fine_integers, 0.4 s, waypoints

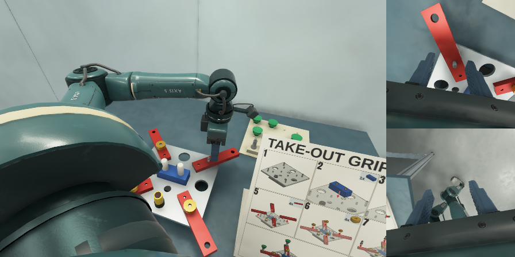R 309 -421 167, 0 0 -100, -68 -73 0, 60. L 387 321 113, 0 0 -100, -77 -64 0, 52. Base. Head 50 40. Camera 84 65 523, 49 59 -64, 76 -64 0
30948,-42069,16726,29240,-11444,75,6037,38656,32143,11261,28416,-13356,-3,5231,0,0,0,8710,6986

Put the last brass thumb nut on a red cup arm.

30946,-42081,16695,29244,-11446,62,6037,44816,23444,9998,31412,-1665,-19,5230,-10,8,-1,8706,6985
